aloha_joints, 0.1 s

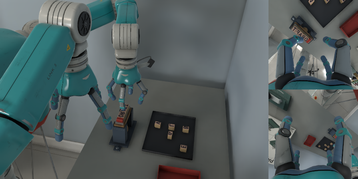R joints 102 10 -47 84 95 -115 6, 348 66 324, 0 0 -100, 0 100 0, 126, tips 0 -73 123, 72 0 123, 0 72 123, -72 0 123. L joints 72 85 -57 132 -78 90 77, 339 306 197, 1 0 -100, 98 21 0, 71, tips 0 41 123, 41 0 123, 0 -43 123, -41 0 123. Torso joints 405. Camera 644 -274 704, -35 73 -58, 90 44 0
[1.263, 1.489, -1.003, 2.312, -1.370, 1.563, 1.341, 0.56, 0.000, 0.041, 0.123, 0.041, 0.000, 0.123, 0.000, -0.043, 0.123, -0.041, 0.000, 0.123, 1.773, 0.179, -0.820, 1.461, 1.651, -2.010, 0.111, 1.00, 0.000, -0.073, 0.123, 0.072, 0.000, 0.123, 0.000, 0.072, 0.123, -0.072, 0.000, 0.123, 0.405]

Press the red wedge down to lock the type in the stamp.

[1.324, 1.450, -0.983, 2.201, -1.322, 1.641, 1.292, 0.56, 0.000, 0.042, 0.123, 0.042, 0.000, 0.123, 0.000, -0.043, 0.123, -0.041, 0.000, 0.123, 1.773, 0.179, -0.820, 1.461, 1.651, -2.010, 0.111, 1.00, 0.000, -0.073, 0.123, 0.072, 0.000, 0.123, 0.000, 0.072, 0.123, -0.072, 0.000, 0.123, 0.405]
